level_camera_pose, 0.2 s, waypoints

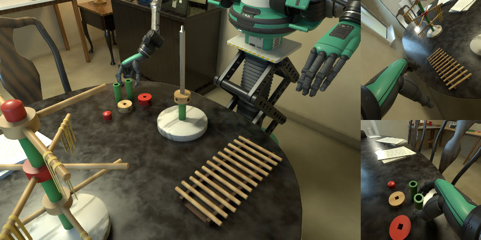R -221 560 975, -4 83 -55, -100 0 6, 45, tips 15 17 125, 24 76 125, 6 77 125, -10 40 66, -21 39 59. L 326 313 562, 0 100 0, 78 0 63, 96, tips 15 12 123, 21 -106 124, 4 -106 125, -13 -107 122, -28 -104 102. Base. Camera 627, 0 61 79, 100 0 0
R445640494496583445400500506045t500500500i500500500m500500500r500500500l500500500 L582578391500600500578500563096t500500500i500500500m500500500r500500500l500500500 B500500500

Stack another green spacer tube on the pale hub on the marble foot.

R445640494496583445400500506035t500506500i500496500m500497500 L582578390
